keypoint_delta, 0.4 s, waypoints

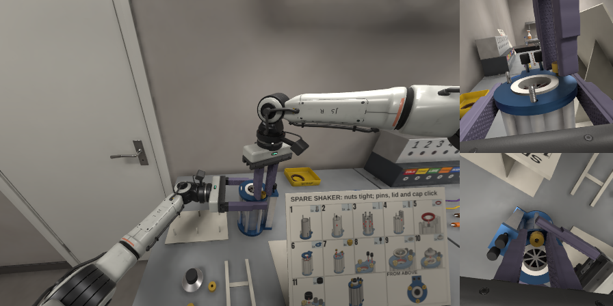R 102 340 361, 0 100 0, -91 0 -41, 29. L 102 373 396, 100 0 0, 0 0 -100, 100. Base. Camera 537, 0 48 88, 100 0 0

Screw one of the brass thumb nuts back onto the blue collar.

R500501500467499527531499473 L500501500500499510500500491 B500500500
